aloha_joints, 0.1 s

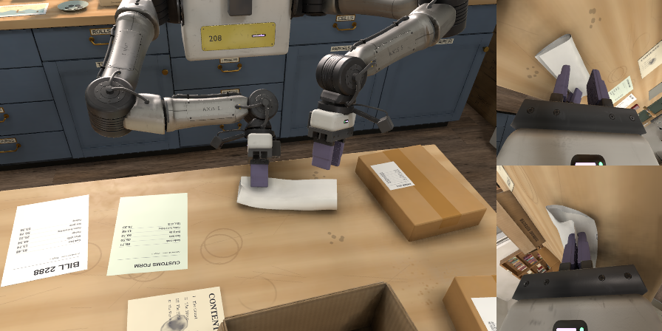R joints 74 19 -96 113 26 -99 15, 511 -26 878, 71 -13 -69, -67 13 -73, 2. L joints 101 32 -106 102 81 -63 -68, 579 96 978, 34 -16 -93, 57 -75 34, 31. Torso joints 280. Base. Camera 1201 -194 1503, -76 16 -63, 19 98 1
[1.770, 0.562, -1.842, 1.776, 1.418, -1.103, -1.182, 0.33, 1.283, 0.335, -1.682, 1.974, 0.457, -1.720, 0.256, 0.03, 0.280, 0.000, 0.000, 0.000]

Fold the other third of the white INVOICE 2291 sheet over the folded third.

[1.768, 0.439, -1.839, 1.590, 1.601, -1.234, -1.633, 0.09, 1.275, 0.335, -1.685, 1.972, 0.461, -1.713, 0.258, 0.00, 0.280, 0.000, 0.000, 0.000]
